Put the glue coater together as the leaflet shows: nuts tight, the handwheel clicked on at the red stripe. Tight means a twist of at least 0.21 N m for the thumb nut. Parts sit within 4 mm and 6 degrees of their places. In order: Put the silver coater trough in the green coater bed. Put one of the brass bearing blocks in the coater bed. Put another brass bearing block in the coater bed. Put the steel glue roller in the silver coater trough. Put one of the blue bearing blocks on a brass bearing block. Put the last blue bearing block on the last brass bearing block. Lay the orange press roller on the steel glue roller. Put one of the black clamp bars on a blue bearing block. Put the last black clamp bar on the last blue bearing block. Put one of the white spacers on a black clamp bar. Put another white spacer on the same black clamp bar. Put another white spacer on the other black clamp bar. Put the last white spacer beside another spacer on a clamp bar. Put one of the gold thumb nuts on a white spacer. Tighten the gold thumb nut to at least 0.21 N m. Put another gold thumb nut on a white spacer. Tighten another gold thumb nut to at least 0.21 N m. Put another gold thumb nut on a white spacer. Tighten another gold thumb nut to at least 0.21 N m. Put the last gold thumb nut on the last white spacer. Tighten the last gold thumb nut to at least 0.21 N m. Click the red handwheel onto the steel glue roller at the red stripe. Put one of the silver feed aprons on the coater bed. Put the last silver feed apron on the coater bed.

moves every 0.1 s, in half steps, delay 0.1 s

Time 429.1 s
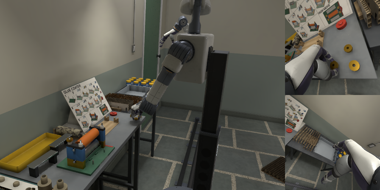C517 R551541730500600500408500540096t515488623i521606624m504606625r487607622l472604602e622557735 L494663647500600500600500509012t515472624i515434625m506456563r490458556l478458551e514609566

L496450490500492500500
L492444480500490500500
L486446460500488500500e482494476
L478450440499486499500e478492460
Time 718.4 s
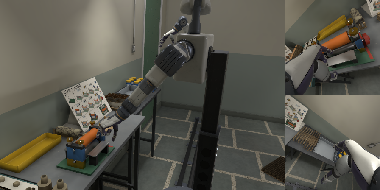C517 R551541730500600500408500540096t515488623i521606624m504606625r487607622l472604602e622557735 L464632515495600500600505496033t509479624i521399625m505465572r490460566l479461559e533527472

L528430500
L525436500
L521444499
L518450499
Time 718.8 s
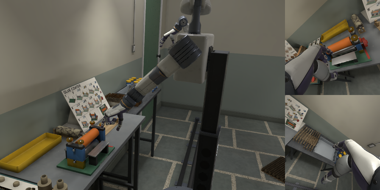C517 R551541730500600500408500540096t515488623i521606624m504606625r487607622l472604602e622557735 L470619515495600500600505496033t509479624i521399625m505465572r490460566l479461559e544519471

L516458499
L516464499
L513472499
L508480500
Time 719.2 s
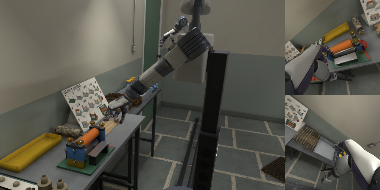C517 R551541730500600500408500540096t515488623i521606624m504606625r487607622l472604602e622557735 L473611515495600500600505496033t509479624i521399625m505465572r490460566l479461559e550512472

L504490499
hold
hold
hold
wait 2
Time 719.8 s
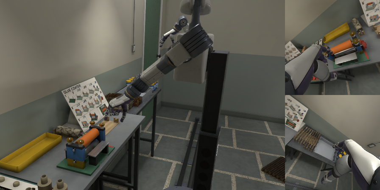C517 R551541730500600500408500540096t515488623i521606624m504606625r487607622l472604602e622557735 L474609515495600500600505496033t509479624i521399625m505465572r490460566l479461559e551511473

hold
L500502500
hold
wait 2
Lt506519500i503508500m500482538
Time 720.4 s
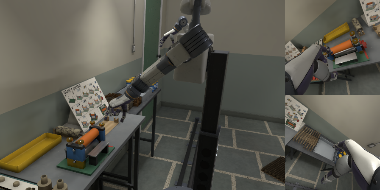C517 R551541730500600500408500540096t515488623i521606624m504606625r487607622l472604602e622557735 L474610515495600500600505496033t509479624i521399625m505465572r490460566l479461559e551511473

Lt506529500i502497499m501431553
Lt505527499i502495499
Lt501517498i500494500m501450513
Li500497500m501483500
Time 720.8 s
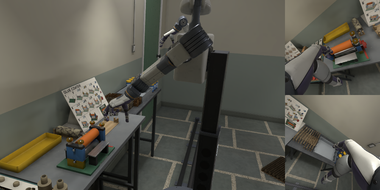C517 R551541730500600500408500540096t515488623i521606624m504606625r487607622l472604602e622557735 L474610515495600500600505496096t515509624i524396625m506399626r490460566l479461559e551511473

Li500498500m500495500
hold
hold
hold
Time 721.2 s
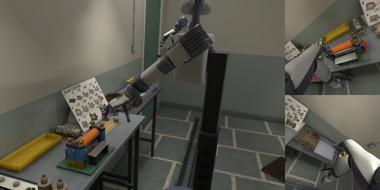C517 R551541730500600500408500540096t515488623i521606624m504606625r487607622l472604602e622557735 L474610515495600500600505496096t515512623i524394624m506394626r490460566l479461559e551511473

hold
hold
hold
hold
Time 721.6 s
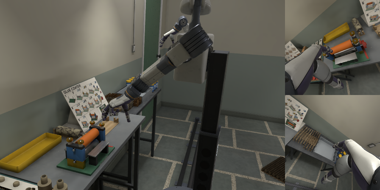C517 R551541730500600500408500540096t515488623i521606624m504606625r487607622l472604602e622557735 L474610515495600500600505496096t515512623i524394624m506394626r490460566l479461559e551511473

hold
hold
hold
hold
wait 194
done
